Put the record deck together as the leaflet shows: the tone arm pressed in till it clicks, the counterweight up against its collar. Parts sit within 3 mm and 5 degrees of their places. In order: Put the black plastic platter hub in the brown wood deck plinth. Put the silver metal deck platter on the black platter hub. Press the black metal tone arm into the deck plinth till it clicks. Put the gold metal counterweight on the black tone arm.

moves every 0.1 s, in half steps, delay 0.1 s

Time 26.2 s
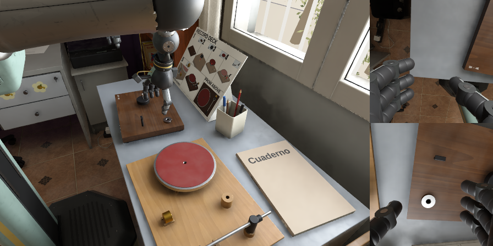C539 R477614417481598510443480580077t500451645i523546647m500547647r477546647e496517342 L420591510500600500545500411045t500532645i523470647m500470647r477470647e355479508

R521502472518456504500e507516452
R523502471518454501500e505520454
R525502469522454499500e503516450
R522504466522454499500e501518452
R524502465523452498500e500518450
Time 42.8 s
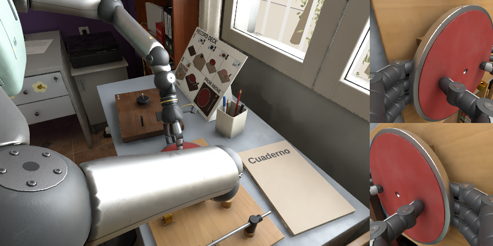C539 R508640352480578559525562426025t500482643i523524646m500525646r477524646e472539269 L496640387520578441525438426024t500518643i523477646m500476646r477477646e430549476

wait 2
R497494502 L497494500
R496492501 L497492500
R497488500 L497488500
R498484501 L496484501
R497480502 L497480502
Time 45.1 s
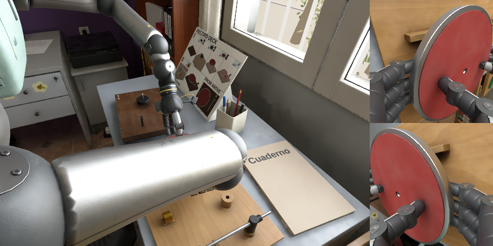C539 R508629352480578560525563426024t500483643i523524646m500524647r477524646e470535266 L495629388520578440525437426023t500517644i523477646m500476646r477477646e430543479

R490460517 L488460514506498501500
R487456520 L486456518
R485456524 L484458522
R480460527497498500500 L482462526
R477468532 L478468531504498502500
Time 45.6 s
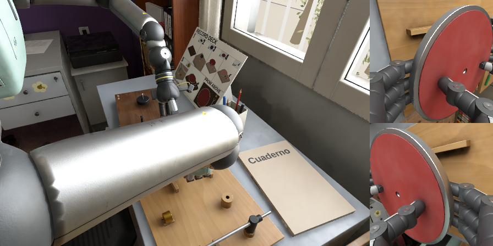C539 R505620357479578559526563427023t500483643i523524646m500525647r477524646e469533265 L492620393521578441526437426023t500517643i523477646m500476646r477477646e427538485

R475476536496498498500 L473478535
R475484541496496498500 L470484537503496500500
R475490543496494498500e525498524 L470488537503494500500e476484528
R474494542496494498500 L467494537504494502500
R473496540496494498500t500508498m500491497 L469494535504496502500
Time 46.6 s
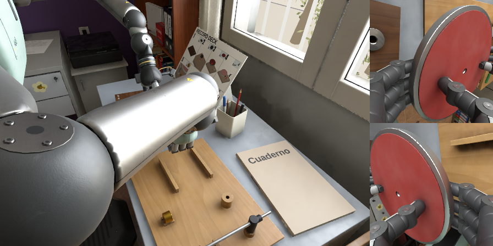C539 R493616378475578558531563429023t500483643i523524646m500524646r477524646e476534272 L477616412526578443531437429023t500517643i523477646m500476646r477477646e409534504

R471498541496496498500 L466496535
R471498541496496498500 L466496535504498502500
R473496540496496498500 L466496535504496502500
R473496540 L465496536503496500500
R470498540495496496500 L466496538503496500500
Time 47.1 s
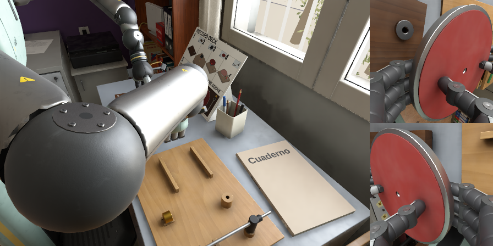C539 R486616389472577557534563430023t500483643i523524646m500524646r477524646e481537279 L469615422528578444534437430023t500517644i523477646m500476646r477477646e398533511

R471496541 L467496537e471484514
R471496541496496498500 L469496538504498502500
R470496540 L469496538504496502500
R470496540496496498500 L469496538504496502500
R470496540e524500549 L469496538504496502500
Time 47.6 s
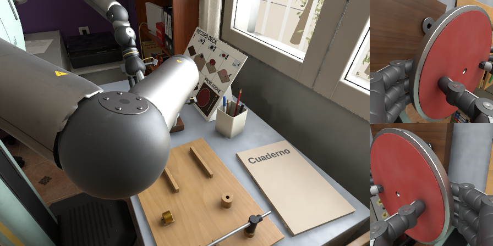C539 R479616400470578556536563431023t500483643i523524646m500524646r477524646e486539287 L461615433530578445536437431023t500517644i523477646m500476646r477477646e385531516

R473496540496496498500 L469496538504496502500
R473496540496496498500 L467496537504496502500
R474498539496496498500 L469496535502496503500
R478498534496496498500 L474496529
R483496525 L478496521504498502500
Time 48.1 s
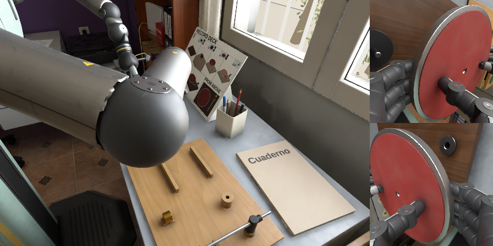C539 R472616411468577555538563433023t500483643i523524646m500524646r477524646e490541297 L453615443531578446539437433023t500517644i523477646m500476646r477477646e372530520

R489496516496498495500 L484496512
R493496508 L489496506
R496496501 L496496501
L499496498504500502500
R499496498
R499496498496500498500
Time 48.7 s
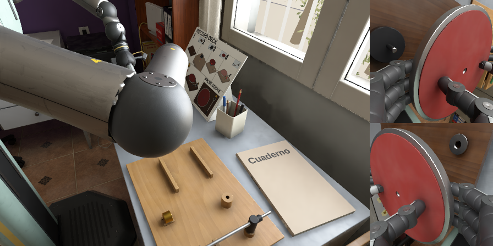C539 R470615414468578554540563433023t500483643i523524646m500524646r477524646e492541301 L450615446532578446540437433023t500517644i523477646m500476646r477477646e367530520

hold
Rt500507498i500490497
R498496501 L498496501
R498496507 L496496505
R497498512 L496498511
R496498515 L494500515
R497498520 L493500520
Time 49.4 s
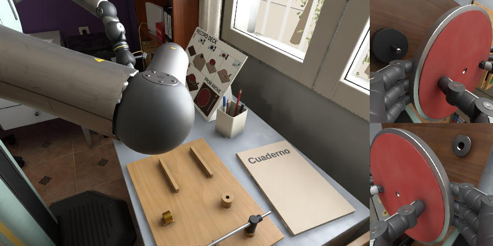C539 R470616416468578554540563433023t500483643i523524646m500524646r477524646e492542303 L450615448532578446540437433023t500517644i523477646m500476646r477477646e365530521

R498498524 L491498524504498502500
R496498528496498498500 L490498527
R493498528 L490498527
R493496528 L493498528504500502500
R493496528 L493498528
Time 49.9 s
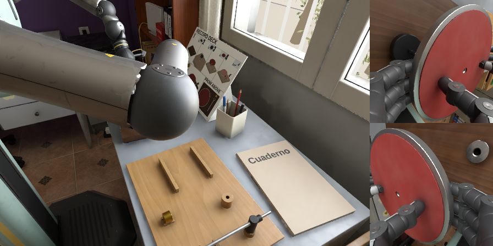C539 R469616423467578553540563434024t500483644i523523646m500524646r477524646e494543310 L448616456533578446541437434023t500518644i523478646m500477646r477477646e360530521

R493498528498500497500 L492498526
R493498528498498497500 L492496526
R493498525 L492496526504498502500
R493498525 L489498526
R492498526 L490498527
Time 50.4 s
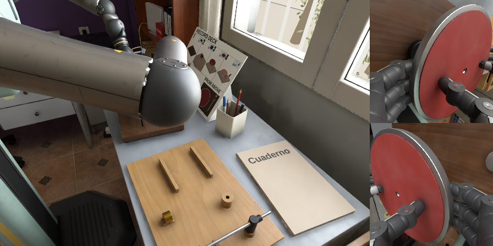C539 R467616431466577554541563434024t500483644i523523646m500524646r477524646e495544318 L447616463534578447541437434023t500518644i523478646m500477646r477478646e355529521

R492498526495498496500 L490498527
R495502526e503496530 L492502526504498502500e503492500
R495508524494500495500e501498539 L493506525
R496514515e499504533 L494512519
R496520508e499502523 L496516511
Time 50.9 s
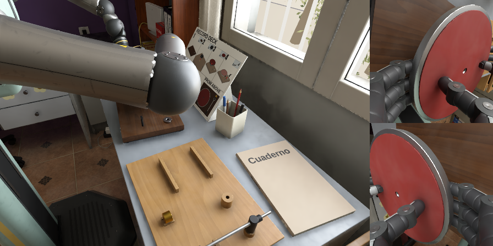C539 R466618439467578552542562434024t500483644i523523646m500524646r477524646e495545327 L445618471535577447542437435023t500518644i523478646m500477646r477478646e352529521

R498520501495500496500e499502518 L497518502
R499514498e499502516 L498514501
R499508498e501496514 L498506501
R496502498e501496512 L497502500
R498498497e501494512
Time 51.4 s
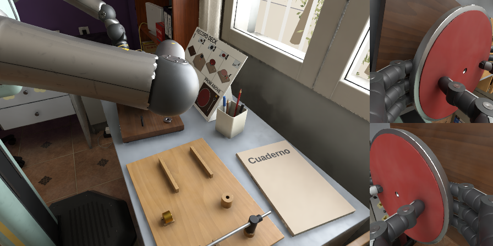C539 R466623440467578552542562434024t500482644i523523646m500524646r477524646e495548330 L445623472534577447542437435023t500518644i523478646m500477646r477478646e353530521

Re501494512 L499496498
hold
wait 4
R498496494 L499494496
hold
hold
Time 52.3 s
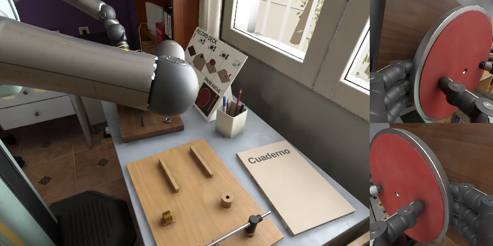C539 R465623440467579552542562434024t500482644i523523646m500524646r477524646e495548329 L445623472534577447542437435023t500518644i523478646m500477646r477478646e353530521

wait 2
R499498498 L499496498
R497498500 L499498498
R497500500 L499498498
L499498498
R499500498 L499500498
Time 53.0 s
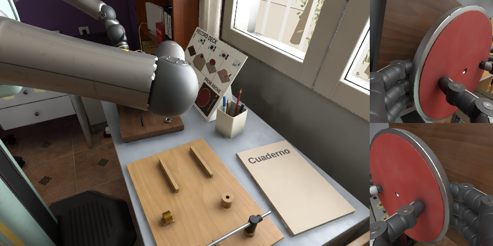C539 R465624440467579552542562434024t500483643i523523646m500524646r477524646e495548330 L445624472534577447542437435023t500518644i523478646m500477646r477477646e353531521

R499502498 L498500497
R498502497 L498502497
R498502497
L500500497
R498500497 L500500497
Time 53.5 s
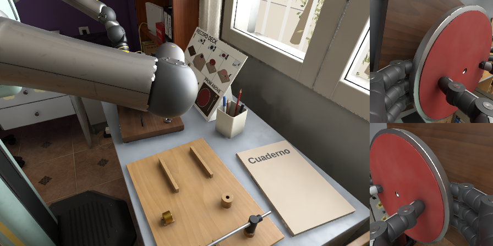C539 R465625440467578552542562434024t500483643i523523646m500524646r477524647e494549330 L444625472534577447542437435023t500518644i523478646m500477646r477477646e354531521

Rr500490497
L499498496
hold
hold
R497496500
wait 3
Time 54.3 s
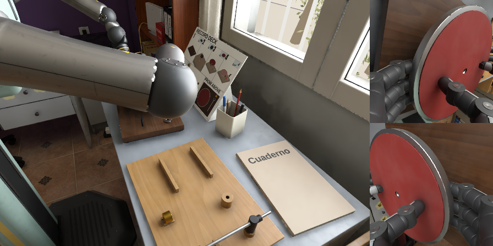C539 R465626440467579552542562433024t500483643i523523646m500524646r477524646e494549330 L445626472534577447542437435023t500518644i523478646m500477646r477477646e354531521

R498498497 L499496496
R499500498 L498500497
R499502498 L499502498t500493498i500511497m500509497r500511497
R499502498 L500504497
R498504497 L500506497
R498506497 L499506496
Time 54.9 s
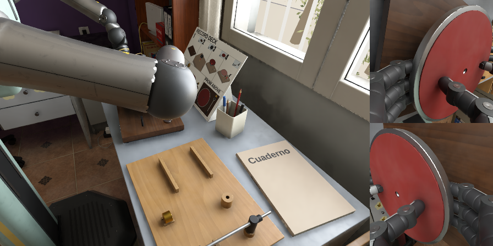C539 R465627440467579552542562434024t500483643i523523646m500524646r477524646e494550330 L445627472534577447542437435023t500518644i523478647m500477646r477478646e354532521

R498506497 L498506497
R498506497 L499506498
R498506497 L499506498
R498506497 L500504497
R498504497 L500502497
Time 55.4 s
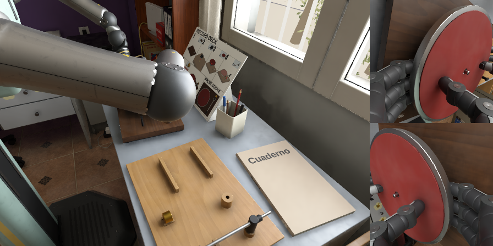C539 R465630440467579552542562434024t500483643i523523646m500524646r477524646e494551330 L445630472534577447542436435023t500518644i523478647m500477646r477478646e355533521

hold
R499500498 L498498497
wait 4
L499496496
R498498497
hold
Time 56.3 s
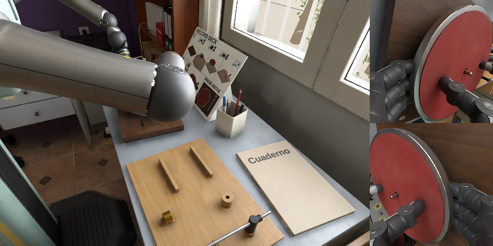C539 R465631440467579552542562434024t500483643i523523646m500524646r477524646e493552330 L445631472535577447542437435023t500518644i523478647m500477646r477478646e356533521

hold
R499502498497500500500t500504499i500495498m500496498r500495498 L500498497t500496499i500505499m500504499r500505499
Rt500501500i500499500m500499500r500499500 Lt500499500i500501500m500501500r500501500
Rt500499500i500501500m500501500r500501500 L499500496t500501500i500499500m500499500r500499500
R499500498i500501500r500501500
Rt500498500i500501500m500501500r500501500 L498500497502500503500t500502500i500500499m500499499r500499499
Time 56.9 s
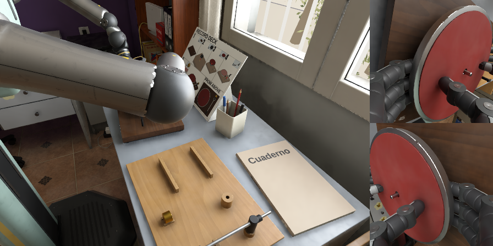C539 R465631440466578552542562434026t500482643i523525647m500525646r477525647e493552330 L445631472534578447542437434025t500518644i523476647m500475646r477476647e356533521

Ri500501500m500501500r500501500 Lt500502500i500499499
Rt500493501i500505500m500505500r500505500 Lt500507501i500496500m500495500r500496500
Rt500485502i500509500m500509500r500509500 Lt500515501i500491500m500490500r500491500
Rt500482502i500507500r500507500 Lt500517501i500491500m500489501r500490500
Rt500484501i500503500m500504500r500503500 Li500496500m500494501r500495500
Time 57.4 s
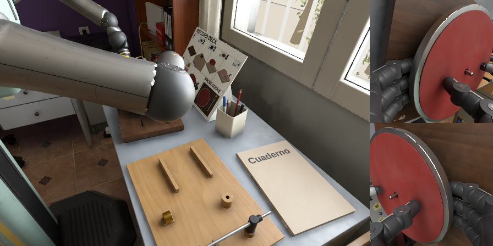C539 R465631440467579551542561433040t500474644i523531647m500531647r477531647e493552331 L445631472533578448543438434040t500527644i523471647m500469646r477471647e357533521

Rt500494500i500499500m500499500r500499500 Lt500505501m500500501r500499500
Rt500501500 Lt500500501m500503500r500502500
Rt500503500m500497500 Lt500498500m500504500
Lt500498500
Rm500499500
hold
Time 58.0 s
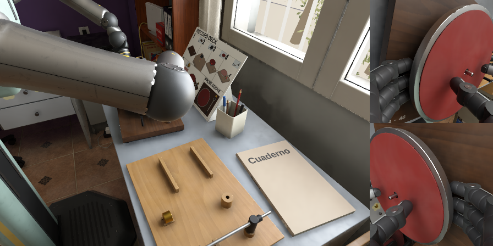C539 R465631440467579551542561433047t500466645i523531647m500532647r477532647e494552331 L445631472533579448543438434048t500534645i523468647m500468647r477468647e357533521

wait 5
R502498496 L500498500
R502498493 L497498502
R504498489 L494498505
R506496485 L490498510
R509496481 L488498514
R510496480 L488496517
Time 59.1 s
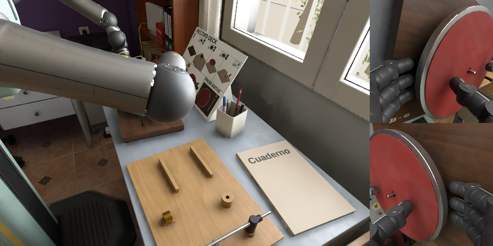C539 R467631438467579551542561433047t500467645i523531647m500531647r477532647e494551330 L443631474533579448543438434047t500533645i523468647m500469647r477468647e355533521

R507490482 L488490514
R506482488 L493482510
R504478492 L496476505
R501476494 L497474502
R501474494 L497474500
